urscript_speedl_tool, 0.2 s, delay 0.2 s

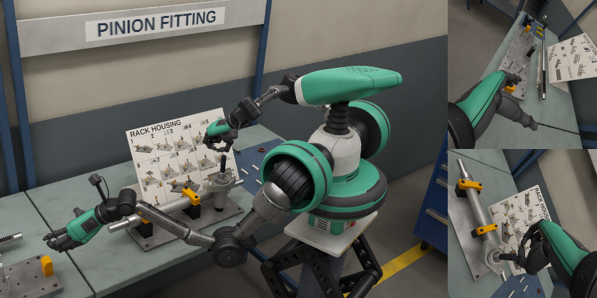R 44 833 1466, 8 97 23, -94 0 34, 3, tips 17 33 107, 18 57 109, 6 45 62, -10 42 56, -22 42 51. L -390 928 1143, -66 48 57, 49 -30 82, 96, tips 15 12 123, 21 -106 124, 4 -106 125, -13 -107 122, -28 -104 102. Base. Camera 1091, 4 49 87, 100 -8 0

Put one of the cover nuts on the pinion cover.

speedl(in_tool([0.061, 0.003, 0.187, 0.01, 0.02, -0.02]), a=5) # right
rq_move(255) # right
set_thumb([0.000, 0.000, 0.000]) # right
set_index([0.000, 0.000, 0.000]) # right
set_middle([0.000, 0.000, 0.000]) # right
set_ring([0.000, 0.000, 0.000]) # right
set_little([0.000, 0.000, 0.000]) # right
speedl(in_tool([0.000, 0.000, 0.000, 0.00, 0.00, 0.00]), a=5) # left
rq_move(0) # left
set_thumb([0.000, 0.000, 0.000]) # left
set_index([0.000, 0.000, 0.000]) # left
set_middle([0.000, 0.000, 0.000]) # left
set_ring([0.000, 0.000, 0.000]) # left
set_little([0.000, 0.000, 0.000]) # left
set_base([0.000, 0.000, 0.00])
